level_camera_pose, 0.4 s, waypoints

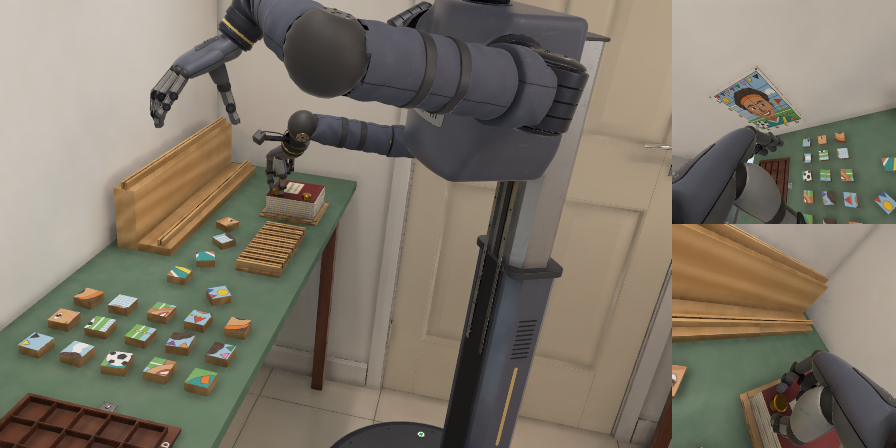R -104 611 1501, 0 100 0, -46 0 89, 15, tips 11 25 124, 20 65 125, 6 45 65, -10 41 59, -22 41 53. L -198 288 979, 0 100 0, 97 0 26, 96, tips 15 12 123, 21 -106 124, 4 -106 125, -13 -107 122, -28 -104 102. Base. Camera 1470, 3 42 91, 100 -8 0
R474653625500600500454500589015t500500500i500500500m500500500r500500500l500500500 L450572495500600500597500526096t500500500i500500500m500500500r500500500l500500500 B500500500

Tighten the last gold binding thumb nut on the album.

R474653625500600500454500589000t493511500i508489499m500500502r500500502l500500502 L451572495
